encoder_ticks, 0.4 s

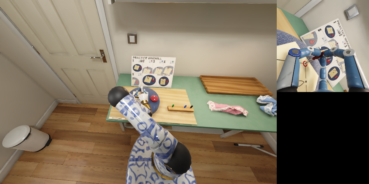R joints -52 64 -33 134 23 -90 91, 576 132 918, 98 18 0, 15 -85 50, 10, tips 0 -14 133, 9 5 131, -12 8 133. Torso joints 520. Base. Head 0 50. Camera 17 151 1540, 64 0 -77, 0 -100 0
1454,2772,1677,3573,2305,1023,3089,10,0,-14,133,9,5,131,-12,8,133,520,0,0,2048,2047,2620

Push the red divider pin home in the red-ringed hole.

1453,2772,1679,3576,2306,1022,3089,7,0,-13,132,9,5,131,-11,5,132,520,0,0,2048,2046,2621
